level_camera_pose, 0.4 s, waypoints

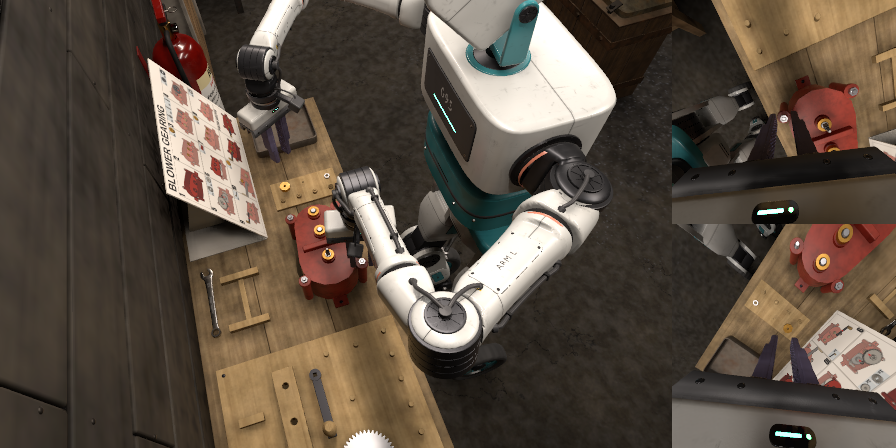R -193 860 739, 0 100 0, -68 0 -74, 24. L -11 907 474, 0 100 0, -100 0 -5, 26. Base. Camera 1824, -6 85 53, 100 7 0
R452715435500600500432500426024 L497727369500600500400500495026 B500500500

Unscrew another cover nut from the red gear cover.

L497727369500600500400500495029
